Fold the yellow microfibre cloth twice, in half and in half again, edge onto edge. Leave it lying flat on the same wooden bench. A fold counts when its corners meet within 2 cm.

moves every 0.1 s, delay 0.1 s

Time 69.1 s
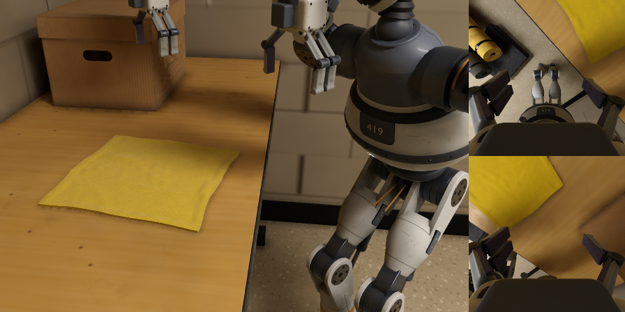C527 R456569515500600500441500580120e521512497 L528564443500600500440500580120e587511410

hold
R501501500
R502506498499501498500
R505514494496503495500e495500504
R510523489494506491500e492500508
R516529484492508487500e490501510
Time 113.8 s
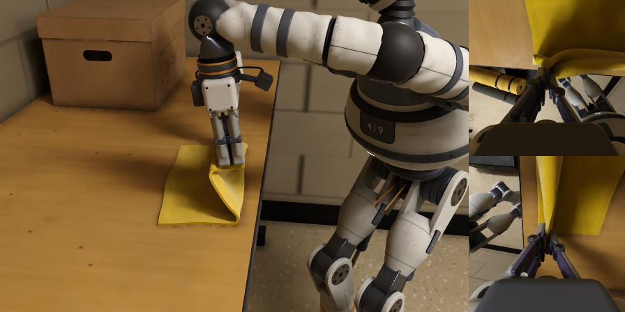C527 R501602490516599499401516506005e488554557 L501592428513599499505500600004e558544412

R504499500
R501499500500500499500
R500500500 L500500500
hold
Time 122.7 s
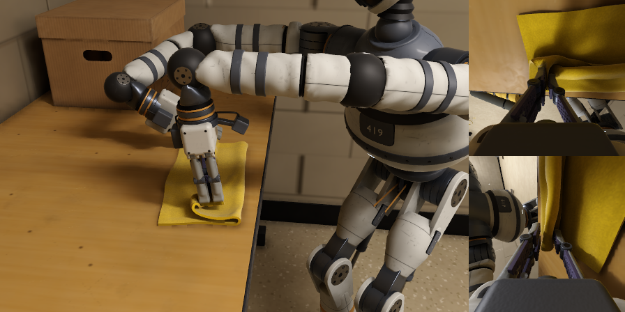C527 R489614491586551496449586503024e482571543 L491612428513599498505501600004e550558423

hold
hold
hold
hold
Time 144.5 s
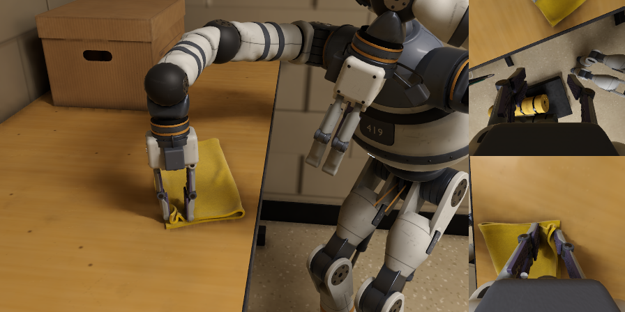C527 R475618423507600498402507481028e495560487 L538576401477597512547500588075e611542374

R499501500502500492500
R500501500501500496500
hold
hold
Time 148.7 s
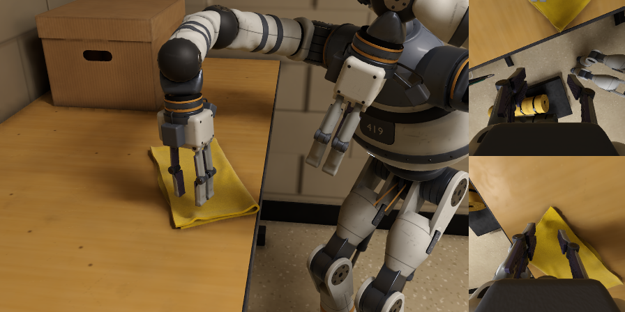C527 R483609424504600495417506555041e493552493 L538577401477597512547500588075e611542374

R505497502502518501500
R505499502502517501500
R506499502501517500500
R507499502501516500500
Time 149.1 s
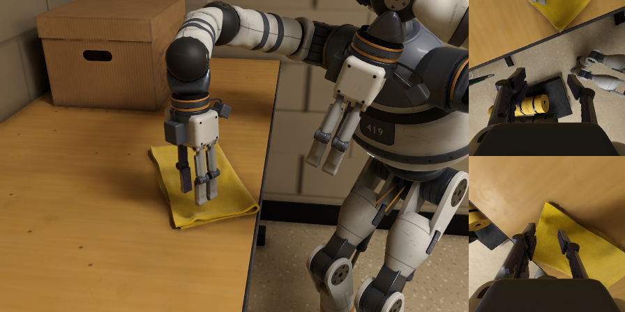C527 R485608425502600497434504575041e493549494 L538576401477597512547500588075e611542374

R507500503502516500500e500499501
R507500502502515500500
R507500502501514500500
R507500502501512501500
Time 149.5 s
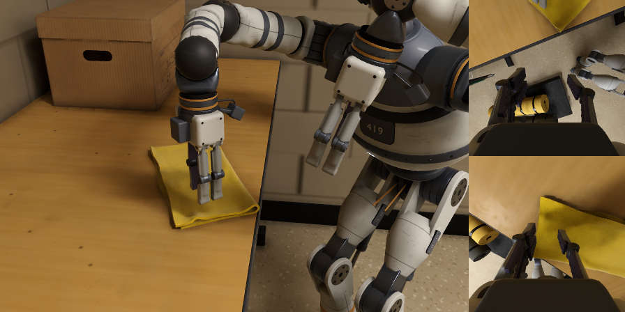C527 R488608426501600498452502588041e493548494 L538577401477597512547500588075e611542374

R506500503501512501500
R506500502501510500500
R505500501501509500500
R505500501501507500500
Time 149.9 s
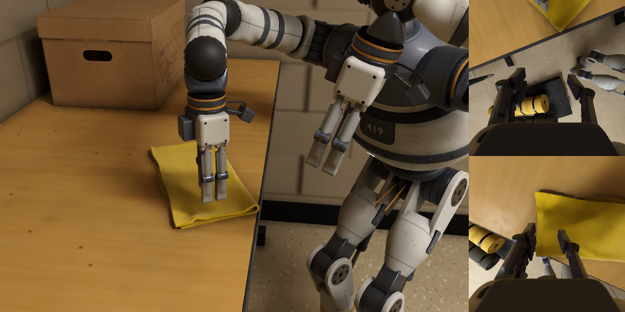C527 R491608426500600500466500594041e494547494 L538577401477597512547500588075e611542374

R504500501501506500500
hold
hold
hold
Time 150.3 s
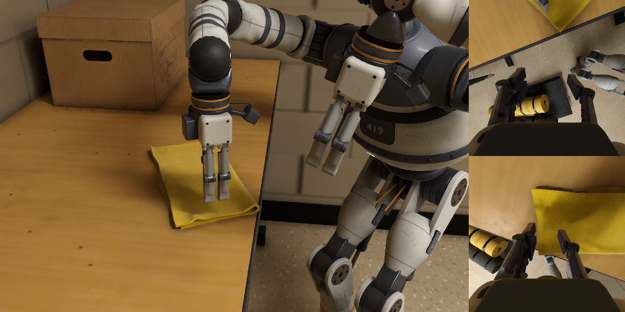C527 R492608427500600501472499596041e494546494 L538576401477597512547500588075e611542374

R500501500
R500503501
R500505501
R500507501
R500509501e497507501
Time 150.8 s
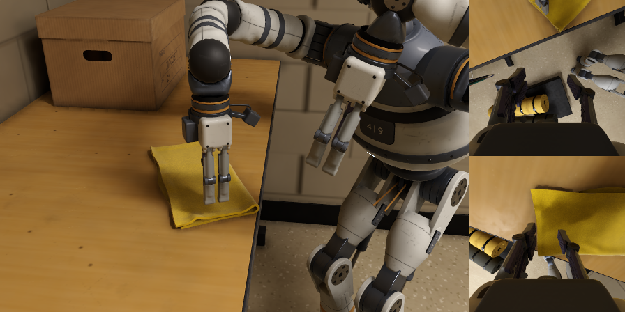C527 R492609427500600501471499596041e494547494 L538576401477597512547500588075e611542374

R500510501
R500510501
R500509501
R500510502
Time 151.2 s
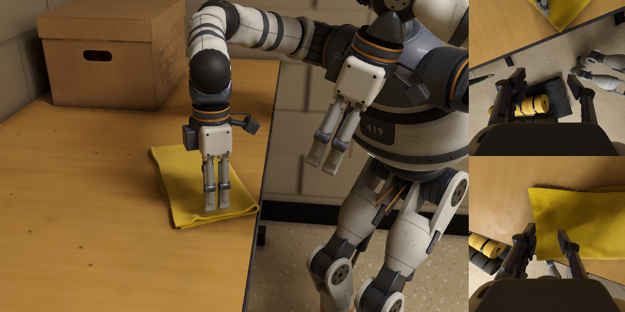C527 R492614427500600501471499596041e493549494 L538576401477596512547500588075e611542374

R500510502
R500508502
R501507502
R500506502
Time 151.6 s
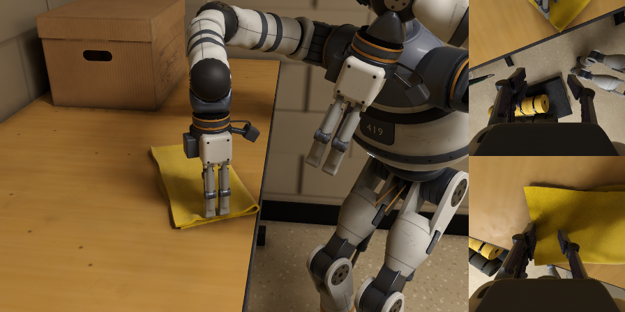C527 R492617428500600501471499596041e492550495 L538576401477597512547500588075e611542374

R500504501
R500503501
hold
hold
R499501502500501500490
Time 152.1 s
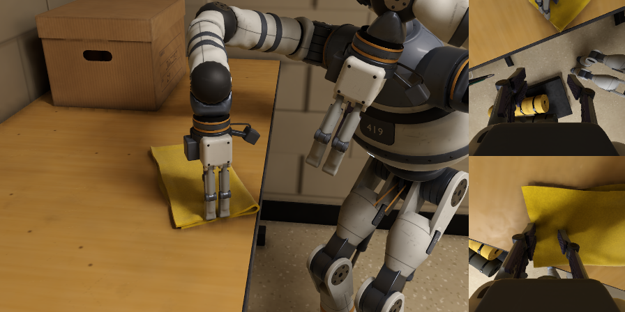C527 R492618428500600500471499596041e492551495 L538577401477597512547500588075e611542374

R499501503500501500490
R499502503500500500490
hold
hold
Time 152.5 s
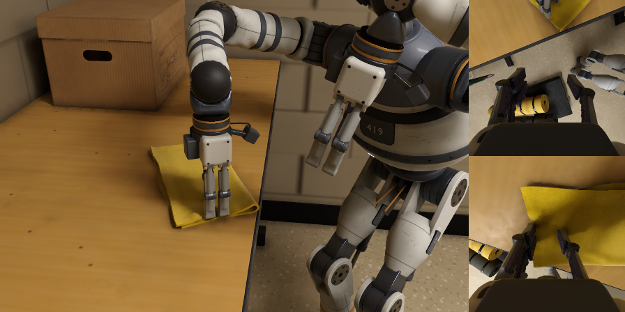C527 R492618429500600500472500596040e491550496 L538577401477597512547500588075e611542374

hold
hold
hold
R499502502500500500495
R499502503
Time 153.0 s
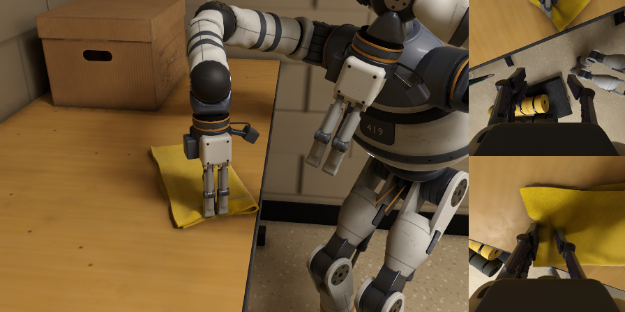C527 R492618429500600500472500596028e491550497 L538576401477597512547500588075e611542374

hold
hold
hold
R499502502501500500492
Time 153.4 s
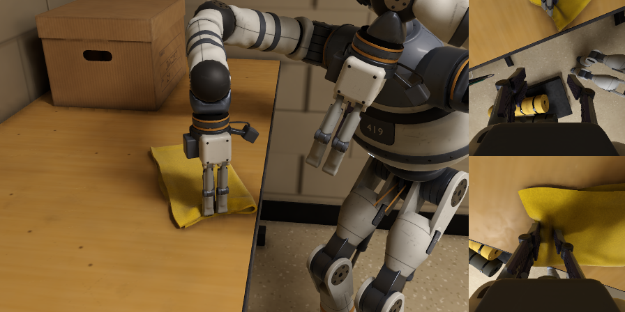C527 R491618430500600500472500596026e491550497 L538576401477597512547500588075e611542374

R499502504
R499501503
hold
hold
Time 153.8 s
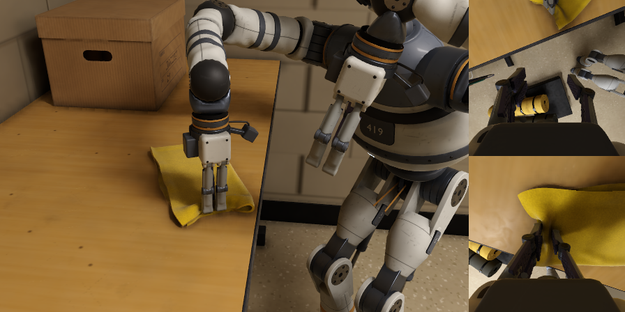C527 R491618431500600500472500596018e491550498 L538576401477597512547500588075e611542374

hold
R499502502500500500493
R499502503
hold
R499502502501500500504
hold
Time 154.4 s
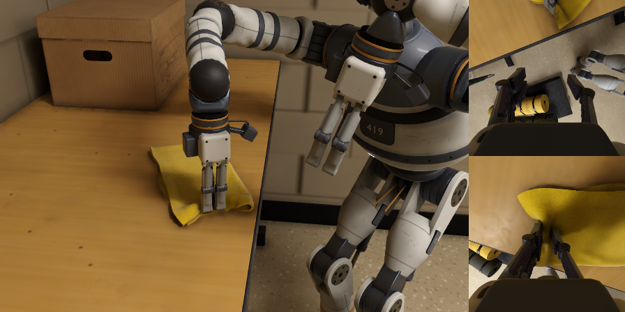C527 R491618432500600500472500596012e490550498 L538576401477597512547500588075e611542374

hold
hold
R500501500
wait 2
R500502501500500500494
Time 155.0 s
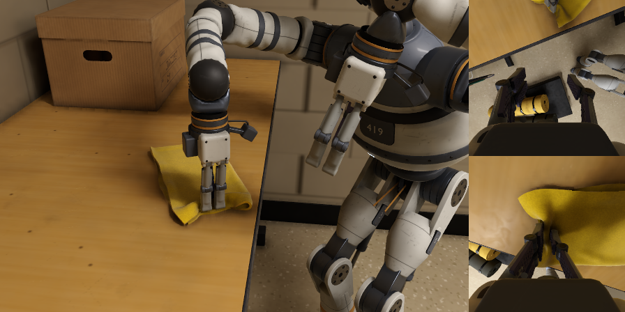C527 R491618432500600501472499596013e491550498 L538576401477597512547500588075e611542374

R499502501500500500494
R499502501500500499494
hold
R500501500500500500494
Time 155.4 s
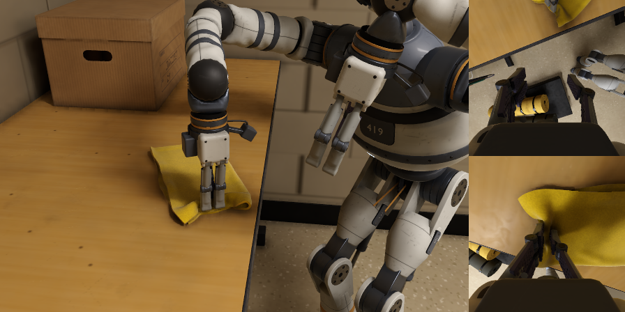C527 R491618432500600500472500596009e490550499 L538576401477597512547500588075e611542374

R500501500
hold
hold
hold
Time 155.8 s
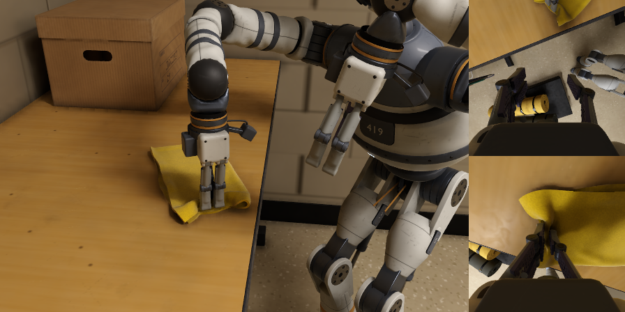C527 R491618432500600500472500596008e490550499 L538576401477597512547500588075e611542374

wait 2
R500499501
R499496502
R499492503e498500504
R500489503
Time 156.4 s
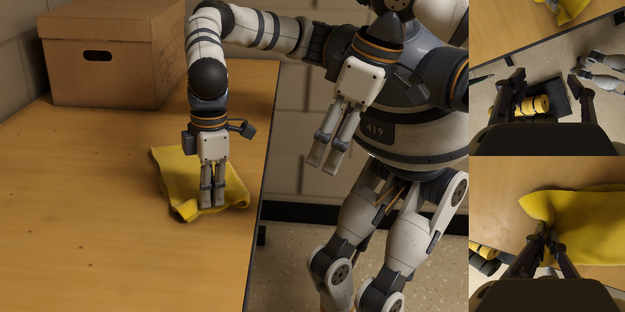C527 R490617432500600500472500596008e490549500 L538577401477597512547500588075e611542374

R500487504
R498486505
R498487506
R497486507
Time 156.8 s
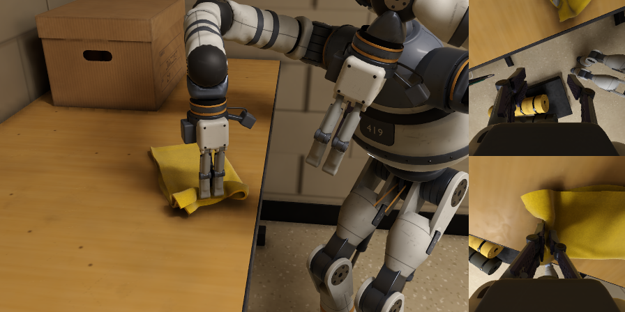C527 R490611434500600500472500596008e490547502 L538576401477596512547500588075e611542374

R497485509499500500500
R497485511
R496485513499500499500
R496485514499500499500
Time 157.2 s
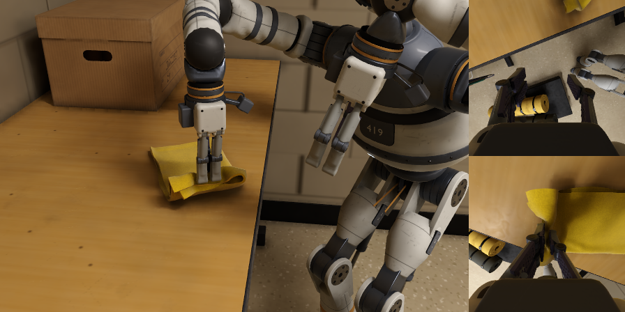C527 R489606438500600499472501596008e489544506 L538576401477596512547500588075e611542374

R495486514499500499500
R495487514499500499500
R496490514498500499500e495500518
R496492514497500499500
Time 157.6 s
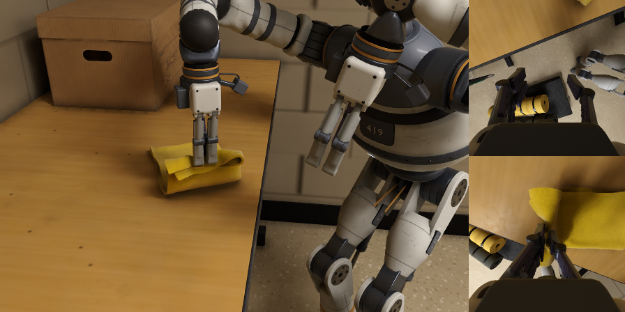C527 R487599444501600497472504596008e488541515 L538576401477596512547500588075e611542374

R495493514496500498500
R495493513496500498500
R495493513497500499500
R496494513497500499500
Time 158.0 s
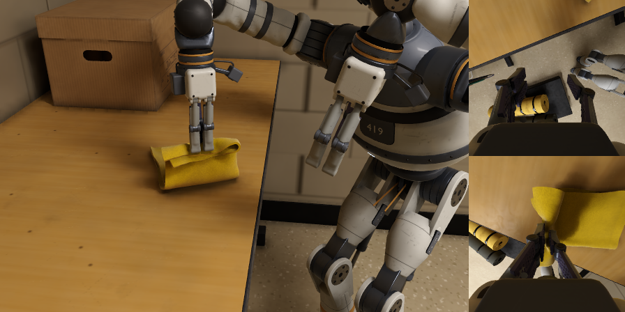C527 R485596450503600491472510595008e486542524 L538577401477597512547500588075e611542374

R497495512497500499500
R497496510497500499500
R497497510498500499500
R497498509498500498500
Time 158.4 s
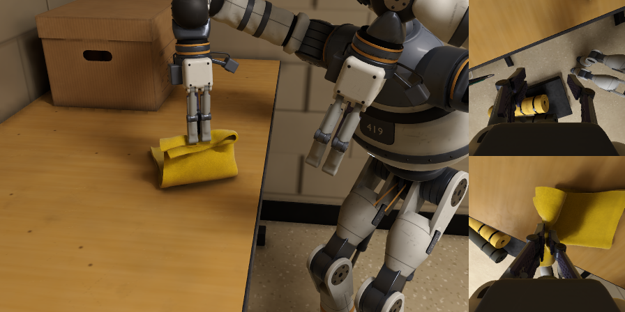C527 R484594455503599487472514595008e486542530 L538576401477596512547500588075e611542374

R498498508
R498499505499500499500
R499500503
hold
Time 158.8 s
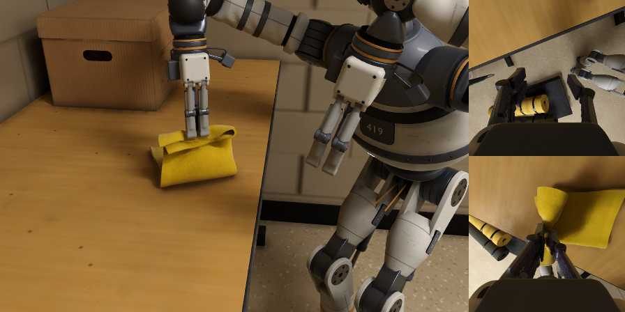C527 R483594458505599484472517595008e486543534 L538576401477596512547500588075e611542374

R500500500
hold
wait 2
R499500503497500499500
R497501506494500499500
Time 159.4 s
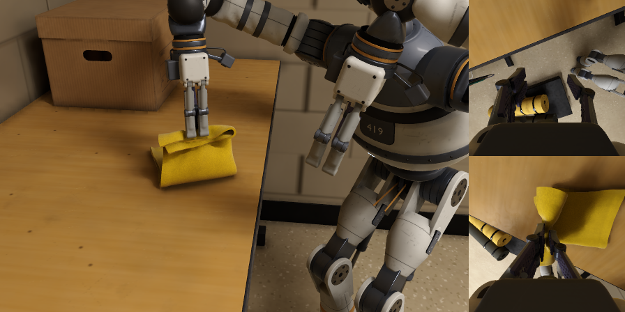C527 R483594458505599484472517595008e486543535 L538576401477597512547500588075e611542374

R496502510492500498500
R496503512491500497500
R496504514490500496500
R496505515489500496500
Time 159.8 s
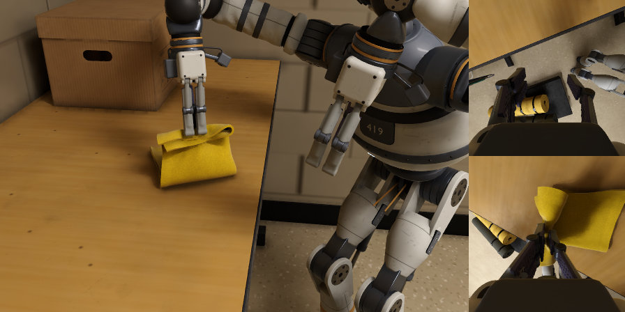C527 R482595462508596472473529592008e486548547 L538577401477596512547500588075e611542374

R495506516487500496500
R495507517486500495500
R495509517487500495500
R495510516487500496500
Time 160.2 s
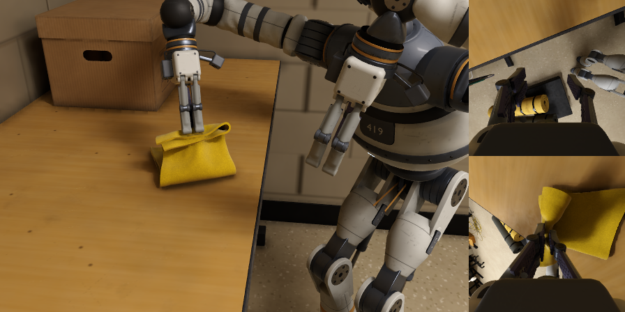C527 R480597469514588455475547585008e490556562 L538576401477596512547500588075e611542374

R495511515488500496500
R495510514488500496500
R496510512490500496500
R497510511491500497500
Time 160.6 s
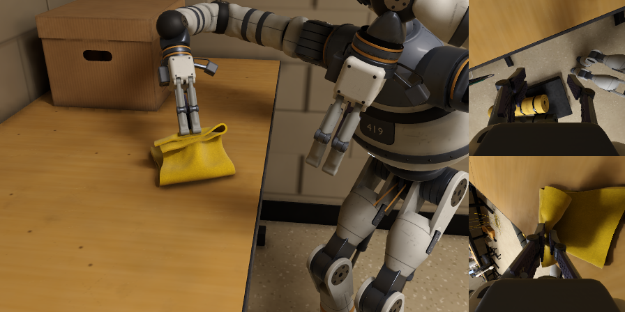C527 R478602475518578440478562575007e495563572 L538576401477596512547500588075e611542374

R498509509493500497500
R498507507494500498500
hold
hold
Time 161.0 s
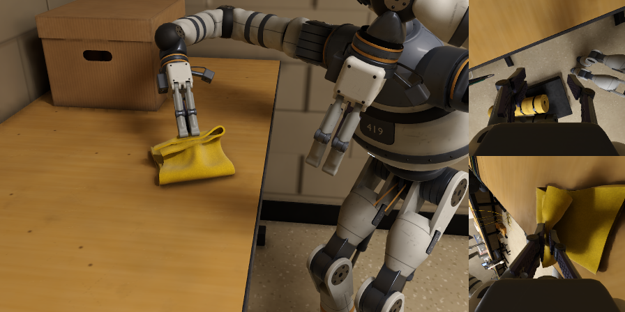C527 R477605478520572433480570569007e498566576 L538576401477596512547500588075e611542374

R500500500
hold
hold
R499502502498500499500
R499504504497500499500
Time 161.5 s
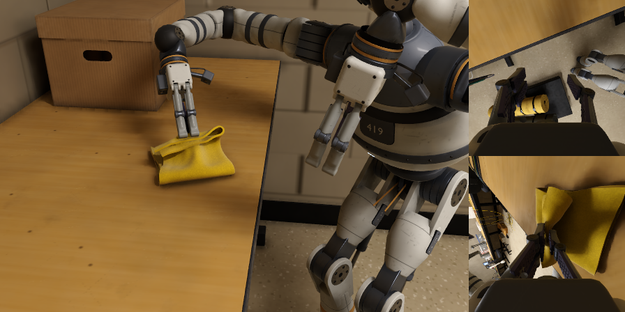C527 R477605479520571432480571568007e498566577 L538576401477597512547500588075e611542374

R499506507495500498500
R499507509494500498500
R498509511493500498500
R497509511493500498500
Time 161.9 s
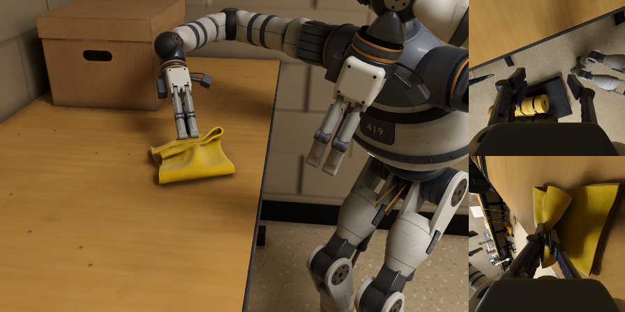C527 R476608483522564427482577562007e502568580 L538576401477596512547500588075e611542374

R497510511494500498500
R498510511495500498500
R498508509496500498500
R498505507496501499500
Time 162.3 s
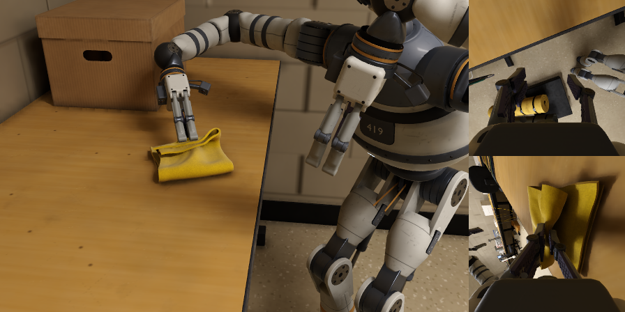C527 R475612487524558422484582555007e505570583 L538576401477596512547500588075e611542374

R499503504
hold
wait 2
R500500500500500500521
hold
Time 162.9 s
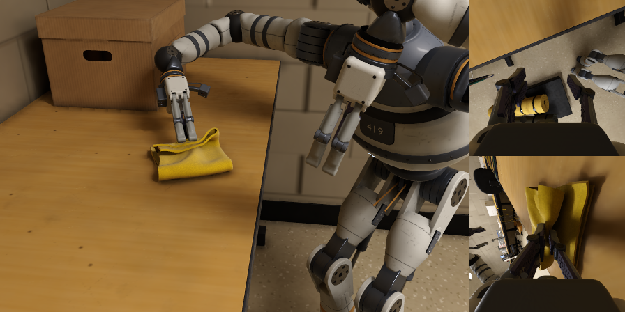C527 R475613488523556421484583554007e505570584 L538577401477597512547500588075e611542374

hold
hold
hold
hold
hold
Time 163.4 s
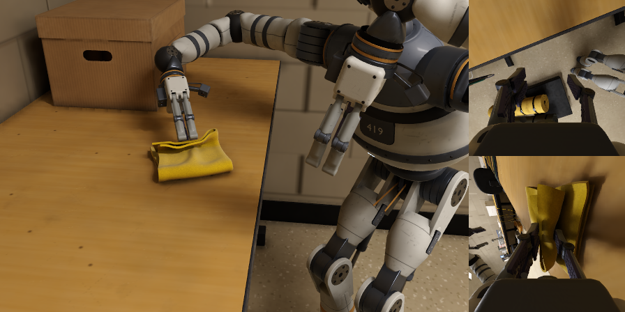C527 R475613488523556421484583554028e505570584 L538576401477597512547500588075e611542374

hold
hold
R500499501
R500499502
R499500503
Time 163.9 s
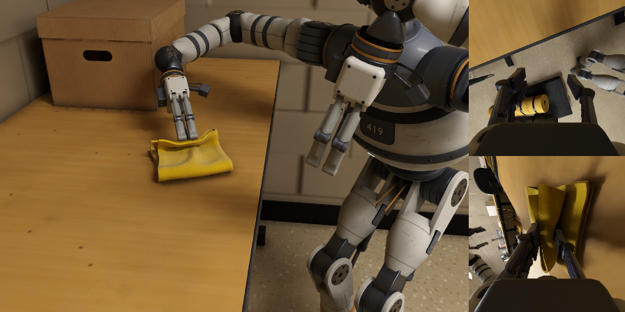C527 R475613488523556421484583554028e506570584 L538577401477597512547500588075e611542374

R499500502
hold
hold
R499500503501499500500
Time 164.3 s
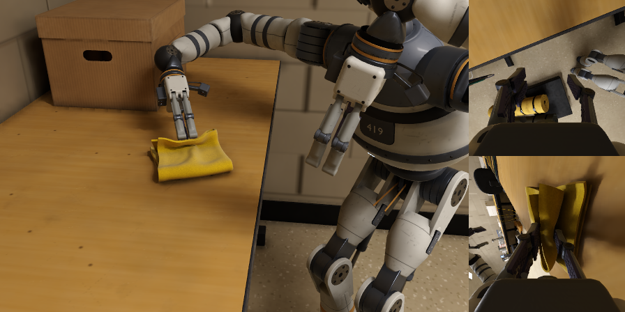C527 R475613489523556421485583554028e506570584 L538577401477597512547500588075e611542374

R498500507502499500500
R497500509503500501500
R496499510503500501500
R496499511504500501500
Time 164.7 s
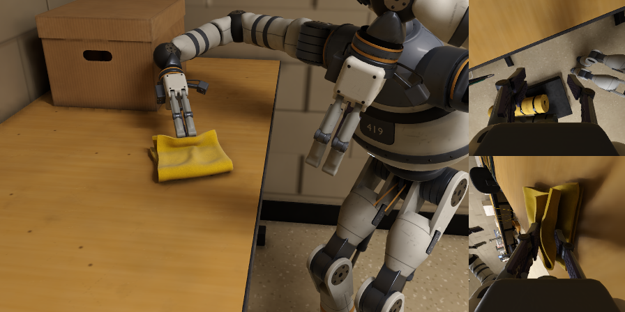C527 R474612492523559422484581556028e506570585 L538576401477597512547500588075e611542374

R496499512505500501500
R496499513506500502500
R495499515507500502500
R495498515508500502500
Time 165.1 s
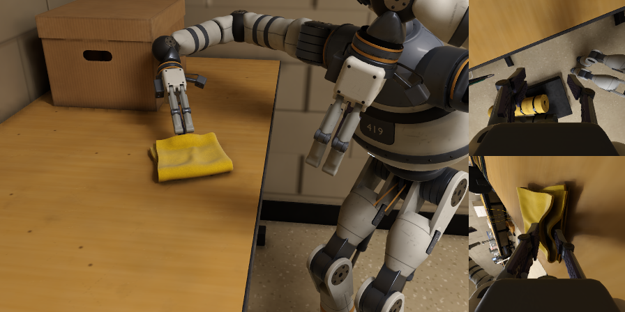C527 R472612497522565427482576562028e508570586 L538576401477597512547500588075e611542374

R495496515509500503500
R496493514510500504500
R497491512511500504500
R498488508512500503500
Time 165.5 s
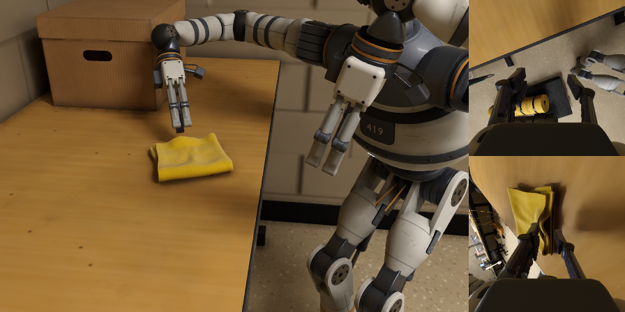C527 R470609504518576438479565573028e509570587 L538576401477597512547500588075e611542374

R499486503511500503500
R500484500511499503500
R501481500511499503500
R500481500510500503500
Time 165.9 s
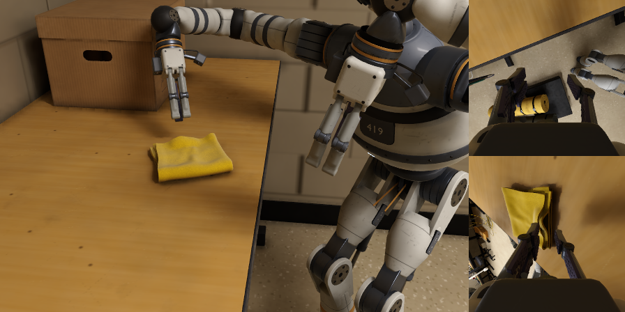C527 R470602505515586451476551582028e505567583 L538577401477597512547500588075e611542374

R500482500509500503500
R500483498508500502500
R501484497507500502500
R501484496507500502500
